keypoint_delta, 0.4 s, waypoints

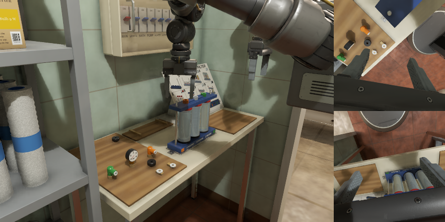R 336 167 871, 0 100 0, -64 0 -77, 110. L 46 227 800, 0 100 0, 99 0 -16, 72. Base. Camera 481, 0 34 94, 100 -1 0

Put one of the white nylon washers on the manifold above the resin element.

R500500500 L495598474468500529533500470 B500500500
